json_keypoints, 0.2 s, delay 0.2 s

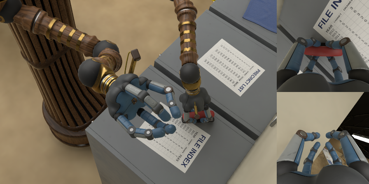R 949 -333 688, 94 -6 34, -2 -99 -12, 35, tips 0 -27 179, 27 0 179, 0 27 179, -27 0 179. L 933 37 47, 37 0 -93, -7 -100 -2, 36, tips 0 26 176, 26 2 175, -4 -30 176, -27 -4 176. Camera 1063 -601 1362, -28 37 -89, 76 65 4
{"right": {"points": [836.5, -325.6, 646.3, 949.4, -305.8, 691.0, 948.4, -359.9, 684.3], "thumb": [0.0, -26.9, 178.7], "index": [27.2, 0.1, 178.6], "middle": [-0.1, 27.2, 178.6], "ring": [-27.0, 0.1, 178.6]}, "left": {"points": [888.2, 37.6, 158.3, 930.6, 9.0, 46.2, 934.6, 65.2, 47.5], "thumb": [0.0, 26.3, 176.4], "index": [26.0, 2.4, 175.0], "middle": [-4.1, -29.7, 175.7], "ring": [-27.4, -3.7, 176.3]}}

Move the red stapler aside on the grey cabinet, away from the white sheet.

{"right": {"points": [836.6, -325.8, 646.2, 949.5, -305.9, 691.0, 948.5, -360.2, 684.2], "index": [27.4, 0.1, 178.7], "middle": [0.0, 27.5, 178.7], "ring": [-27.1, 0.1, 178.7]}, "left": {"points": [891.3, 41.5, 175.6, 933.4, 19.3, 63.5, 937.6, 60.2, 64.5], "thumb": [-1.5, 11.3, 168.4], "index": [11.1, -9.3, 167.1], "middle": [4.9, -12.7, 167.7], "ring": [-4.0, 14.3, 162.2]}}
